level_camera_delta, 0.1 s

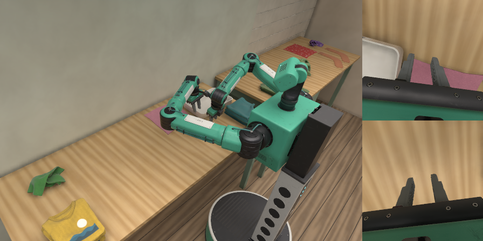R 265 999 1287, 0 97 24, 70 -18 69, 32. L 168 999 1389, 25 97 0, -70 18 -69, 32. Base. Camera 1946, 4 62 78, 100 -6 0

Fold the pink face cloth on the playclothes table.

R500500500500500500500 L501500501500500500500 B512543500
